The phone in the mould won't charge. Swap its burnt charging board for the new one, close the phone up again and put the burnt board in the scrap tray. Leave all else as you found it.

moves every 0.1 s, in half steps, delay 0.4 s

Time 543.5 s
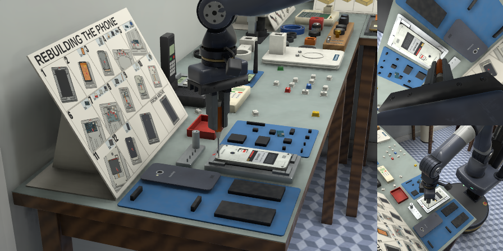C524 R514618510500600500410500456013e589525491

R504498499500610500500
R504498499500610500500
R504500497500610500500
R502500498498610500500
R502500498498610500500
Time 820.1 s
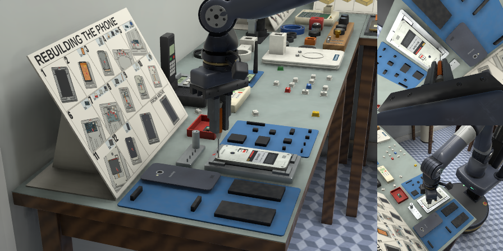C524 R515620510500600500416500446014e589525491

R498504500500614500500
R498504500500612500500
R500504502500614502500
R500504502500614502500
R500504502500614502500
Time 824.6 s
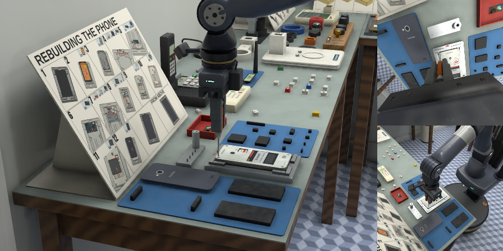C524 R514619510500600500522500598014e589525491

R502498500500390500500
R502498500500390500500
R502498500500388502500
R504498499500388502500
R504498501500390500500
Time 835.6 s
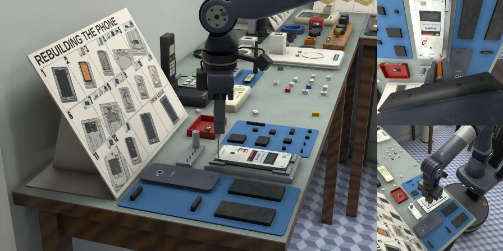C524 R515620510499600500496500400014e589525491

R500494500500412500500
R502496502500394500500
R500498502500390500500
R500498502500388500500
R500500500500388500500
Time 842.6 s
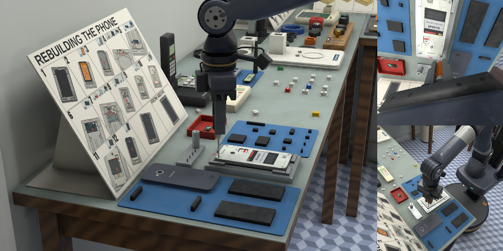C524 R514620510500600500514500401013e588525491

R500496500500404500500
R500498500500440500500
R502498502500478500500
hold
hold
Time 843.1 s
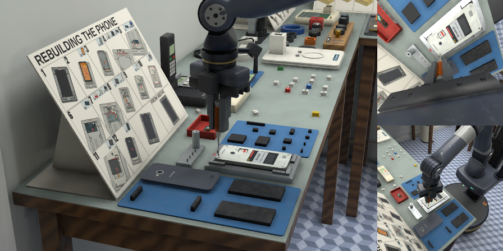C524 R514619510500600500582500443013e589525491

R502480502500500500500
R499462506
R489462527500498500500
R477472547500496500500
R472484563500496500500
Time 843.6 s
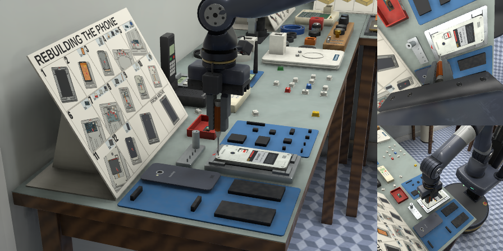C524 R514619510500600500591500459013e589525491

R470494567500496500500
R473500560500496500500
R477500547500496502500
R483504530
R491508518500498500500
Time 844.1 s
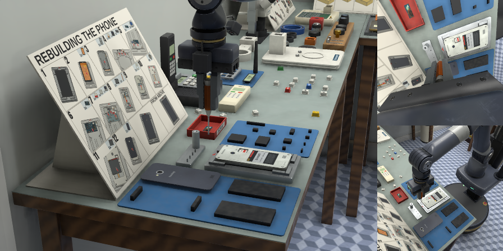C524 R509611521500600500592500461013e587527495

R497506507
hold
R502498500
hold
R502500500
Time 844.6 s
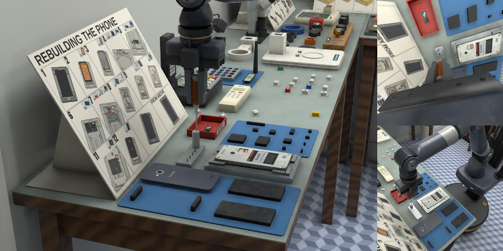C524 R504613530500600500593500464013e580533501

R500504500
R500508500
R500508500
R500506500
R502514500
R502524500
R502530500
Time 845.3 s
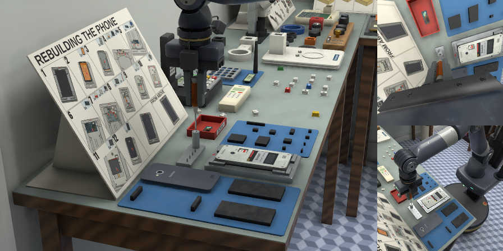C524 R503614530500600500593500464013e580533501

R502532500
R504528501
R504520501500500502521
R502508502
hold
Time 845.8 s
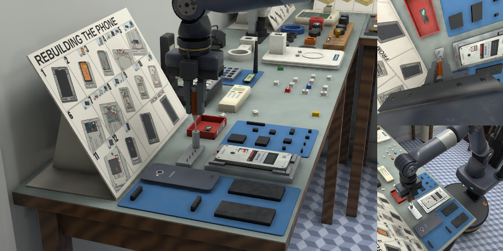C524 R503620530500600500593500464013e578535501

hold
hold
hold
R494498481
R486498462
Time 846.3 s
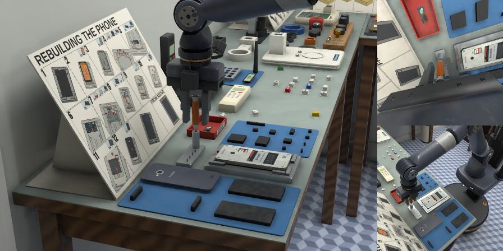C524 R504624530500600500593500464034e578536502

R484500448500492500505
R485502444500480500511
R488506447500456500500
R489508455500432500509
R492508461500422500500
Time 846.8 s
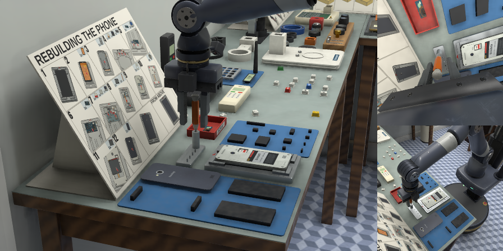C524 R502624526500600500593500464034e577536500

R492508461500420500510
R493510463500422500500
R492512461500422500509
R494512460500422500500
R496514460500422500510
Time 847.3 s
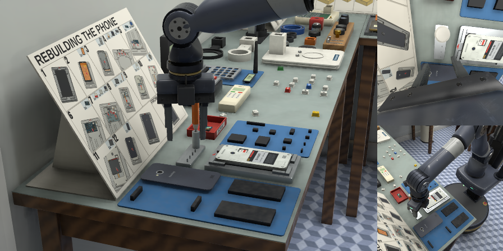C524 R498626513500600500599500510054e575536494

R497514464500420500500
R496516468500426500500
R498522478498454500500
R502528487
R504520497500498500500
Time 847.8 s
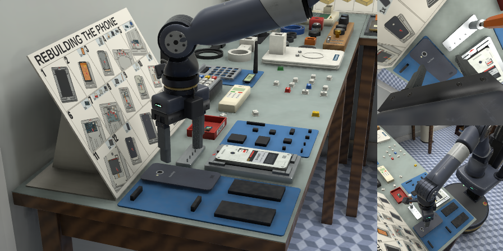C524 R496630502500600501567500575081e573537490

R502510500
hold
hold
R502498502
hold
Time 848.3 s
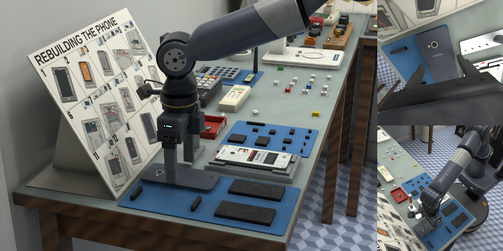C524 R495636497500600500536500593082e570539488

hold
hold
hold
R504496501
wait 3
R500504500
R500508500
R502508500
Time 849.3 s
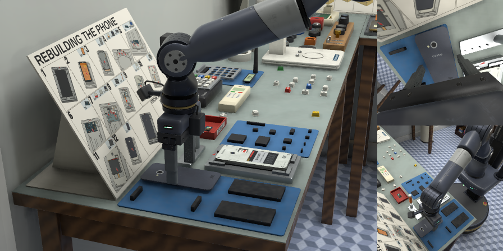C524 R496636497500600500536500593082e570539488

R502506500
R502504500
hold
R502500502
R502500502500500500494
hold
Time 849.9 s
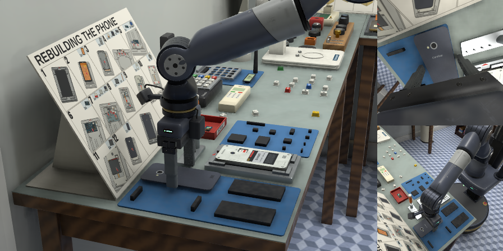C524 R495638497500600500536500593082e570540488

R502496500500500502494
R502496500500500502494
hold
R502500502500500500494
hold
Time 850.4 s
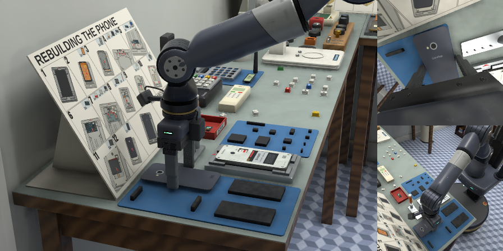C524 R496639497500600500536500593076e569540488

R502498502500500500494
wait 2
R504478499
R511460502
R534458509
R561470519
R581480529
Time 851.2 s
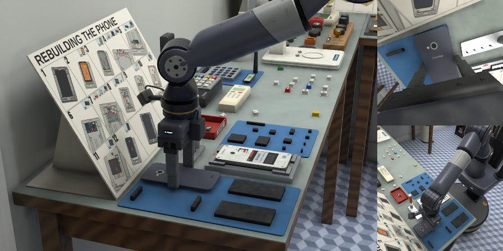C524 R496639497500600500536500593072e570540488

R592490535
R594496534
R586496532
R579498527500500498500
R568502523
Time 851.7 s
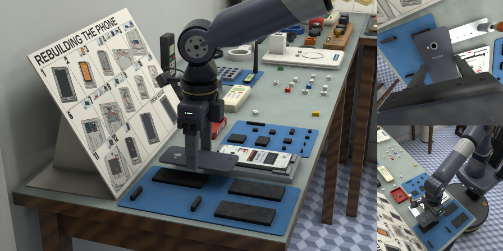C524 R507631501499600500536500593072e580530489

R546512515
R524518509
R511516504
R505510503
R500504502
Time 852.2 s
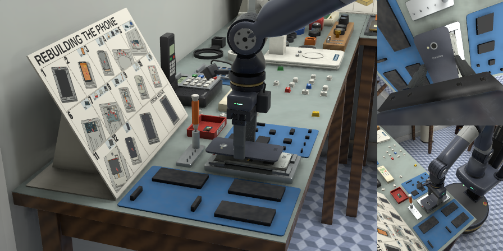C524 R529630509500600500536500593072e595521491

R500502502
hold
hold
hold
R502500500
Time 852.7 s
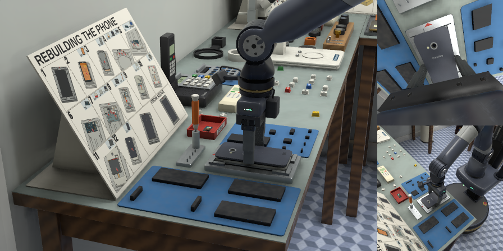C524 R532634510500600500536500593072e595521492

R504502499
hold
R502502502
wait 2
R502500500
hold
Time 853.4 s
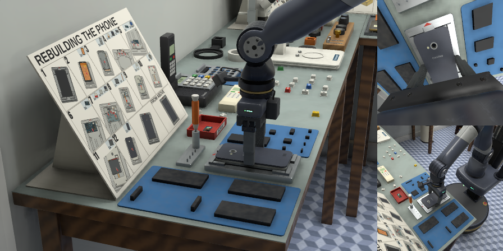C524 R533634510500600500536500593072e595522492

hold
hold
R502500502
R502502502500500500514
R502502502500500500508
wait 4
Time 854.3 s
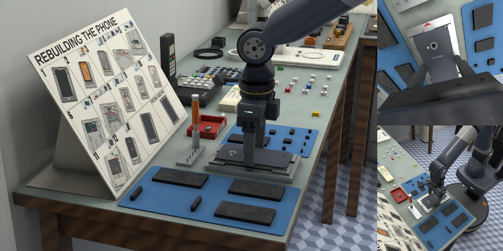C524 R533635510500600500536500593072e594522492

hold
R502494500
R500492500
R500490500
R500490500
R500492500
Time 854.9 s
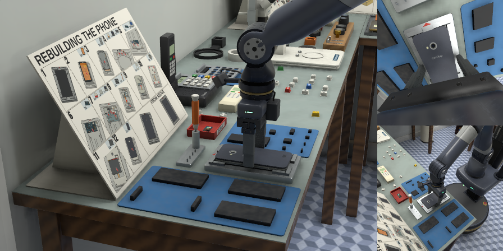C524 R533635511500600500536500593080e594522492

hold
hold
R502498502500500500494
hold
R502498500500500500494
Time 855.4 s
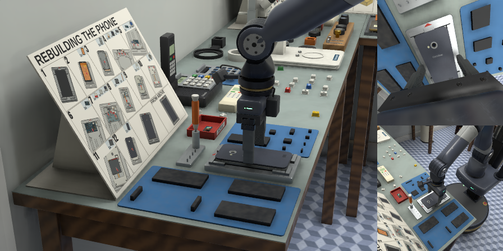C524 R532633511500600500536500593080e595521492

R500500500500500500493
R500500500500500500494
R502500500500500500494
R502498500500500502494
R502498502500500502494
R502498502500500500496
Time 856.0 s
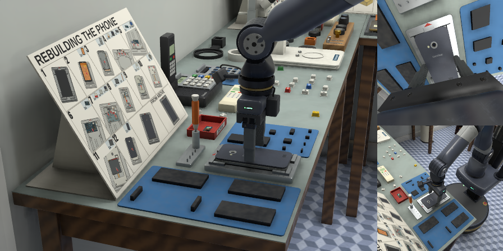C524 R532633511500600500536500593067e595521492

hold
hold
R500500500500500500494
hold
R502500500500500500494
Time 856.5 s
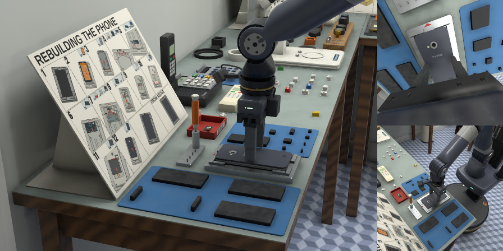C524 R533633511500600500536500593053e596521492

hold
hold
hold
hold
R500502502
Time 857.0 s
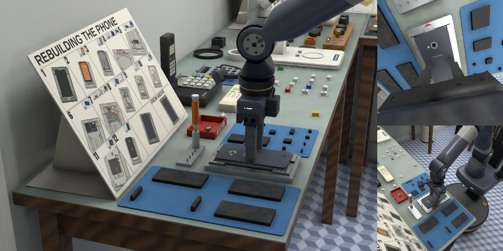C524 R533633511500600500536500593041e595521492

R500504502500500500503
R502504500
R502506500500500500496
R502508500
R502508500
R502508502
hold
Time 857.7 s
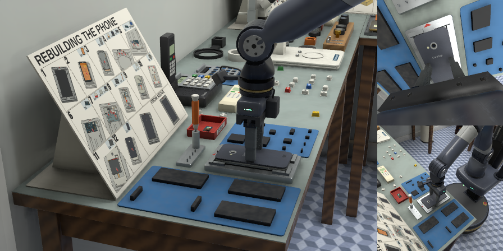C524 R532634511500600500536500593044e595521492

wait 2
R502490500
R502472500500500500509
R506452499
R510444498500500500516
R515442495
R517442493500500500516
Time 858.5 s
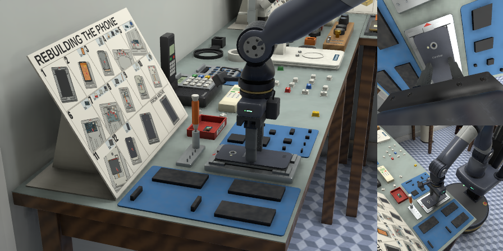C524 R533634511500600500536500593040e595521492

R517446493
R517450495500500500509
R514462497
R510472498
R506486499
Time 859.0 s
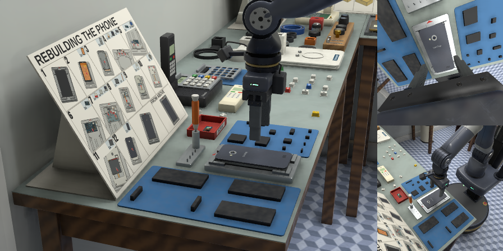C524 R535620509500600500536500593071e604517489

hold
hold
hold
hold
hold
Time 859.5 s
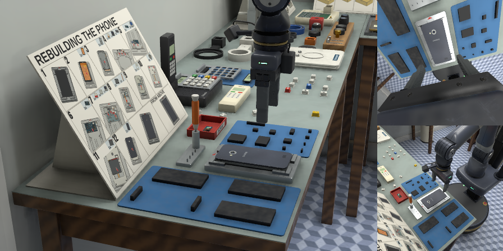C524 R538611508500600500536500593080e611514487

R500500500
R498500500
hold
hold
hold
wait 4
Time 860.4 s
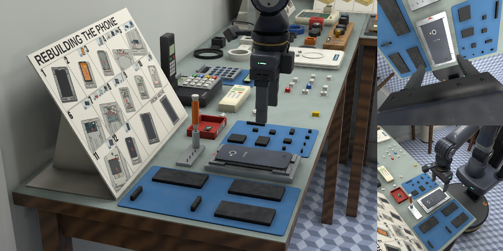C524 R538611508500600500536500593080e610515487

hold
hold
hold
hold
hold
